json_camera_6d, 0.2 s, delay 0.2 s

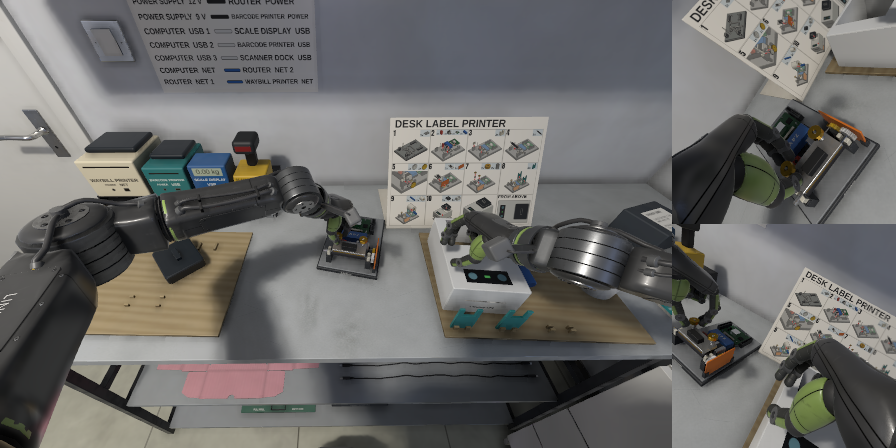R 229 52 541, -26 52 81, -8 -85 52, 29, tips 15 25 125, 23 69 125, 6 69 125, -10 40 66, -22 39 59. L 6 26 659, 1 71 70, -56 59 -59, 17, tips 21 -31 124, 23 -62 125, 6 -64 125, -10 -43 56, -22 -42 51. Base. Head 0 43. Camera 1382, 0 -72 -69
{"right": {"position": [0.229, 0.052, 0.541], "rotation": [-0.962, -0.075, -0.262, -0.076, -0.849, 0.523], "gripper": 0.029, "thumb": [0.015, 0.025, 0.125], "index": [0.023, 0.069, 0.125], "middle": [0.006, 0.069, 0.125], "ring": [-0.010, 0.040, 0.066], "little": [-0.022, 0.039, 0.059]}, "left": {"position": [0.006, 0.026, 0.659], "rotation": [0.831, 0.383, -0.404, -0.556, 0.588, -0.588], "gripper": 0.017, "thumb": [0.021, -0.031, 0.124], "index": [0.023, -0.062, 0.125], "middle": [0.006, -0.064, 0.125], "ring": [-0.010, -0.043, 0.056], "little": [-0.022, -0.042, 0.051]}, "base": [0.000, 0.000, 0.000], "head": [0.000, 0.758]}

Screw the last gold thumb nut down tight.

{"right": {"position": [0.230, 0.052, 0.542], "rotation": [-0.962, -0.075, -0.261, -0.076, -0.849, 0.523], "gripper": 0.029, "thumb": [0.015, 0.025, 0.125], "index": [0.023, 0.069, 0.125], "middle": [0.006, 0.068, 0.125], "ring": [-0.010, 0.040, 0.066], "little": [-0.021, 0.039, 0.060]}, "left": {"position": [0.007, 0.025, 0.659], "rotation": [0.976, -0.153, 0.157, 0.220, 0.687, -0.693], "gripper": 0.020, "thumb": [0.018, -0.028, 0.124], "index": [0.023, -0.064, 0.125], "middle": [0.006, -0.065, 0.125], "ring": [-0.010, -0.041, 0.061], "little": [-0.021, -0.039, 0.054]}, "base": [0.000, 0.000, 0.000], "head": [0.000, 0.758]}
